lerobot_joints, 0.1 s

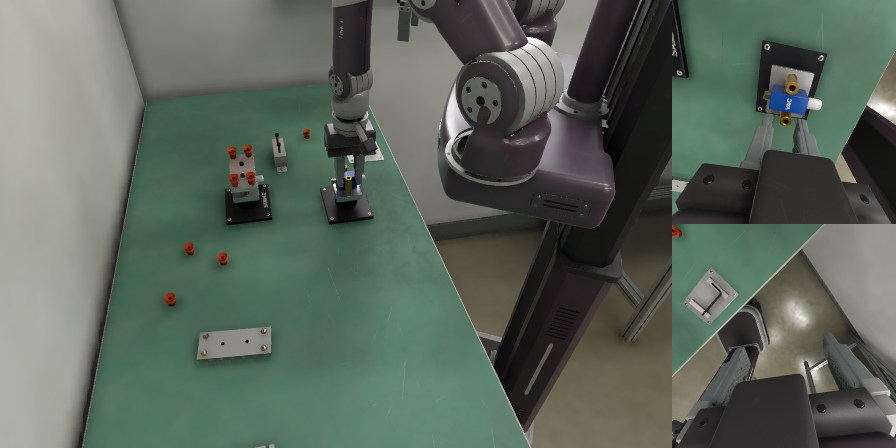R joints 43 21 17 109 0 32 -43, 323 -434 1065, 0 0 -100, 0 -100 0, 94. L joints -31 49 8 122 3 1 -31, 327 25 920, 0 0 -100, -86 -51 0, 28. Torso joints 828. Base. Camera 74 807 1554, 25 -69 -68, -94 -34 -1
{"right_j1.pos": 43.0, "right_j2.pos": 21.4, "right_j3.pos": 17.3, "right_j4.pos": 109.3, "right_j5.pos": 0.0, "right_j6.pos": 32.1, "right_j7.pos": -43.0, "right_grip.pos": 100, "left_j1.pos": -31.4, "left_j2.pos": 48.9, "left_j3.pos": 7.6, "left_j4.pos": 122.3, "left_j5.pos": 2.6, "left_j6.pos": 1.1, "left_j7.pos": -30.8, "left_grip.pos": 30, "t1.pos": 827.8, "forward.pos": 0.0, "left.pos": 0.0, "turn_left.pos": 0.0}

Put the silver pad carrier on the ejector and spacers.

{"right_j1.pos": 43.0, "right_j2.pos": 21.3, "right_j3.pos": 17.3, "right_j4.pos": 109.4, "right_j5.pos": 0.0, "right_j6.pos": 32.1, "right_j7.pos": -42.9, "right_grip.pos": 100, "left_j1.pos": -29.5, "left_j2.pos": 45.0, "left_j3.pos": 7.0, "left_j4.pos": 125.1, "left_j5.pos": 0.9, "left_j6.pos": 2.9, "left_j7.pos": -28.6, "left_grip.pos": 34, "t1.pos": 827.8, "forward.pos": 0.1, "left.pos": -0.1, "turn_left.pos": 0.0}
